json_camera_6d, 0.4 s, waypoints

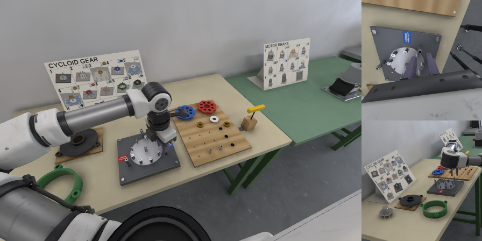R -67 95 543, -1 70 71, 64 55 -54, 26. Base. Camera 535, 0 -70 -72
{"arm": {"position": [-0.067, 0.095, 0.543], "rotation": [0.769, -0.453, 0.451, 0.639, 0.551, -0.537], "gripper": 0.026}, "base": [0.000, 0.000, 0.000]}

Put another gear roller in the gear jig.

{"arm": {"position": [0.069, 0.085, 0.555], "rotation": [0.769, -0.453, 0.451, 0.639, 0.549, -0.538], "gripper": 0.024}, "base": [0.000, 0.000, 0.000]}
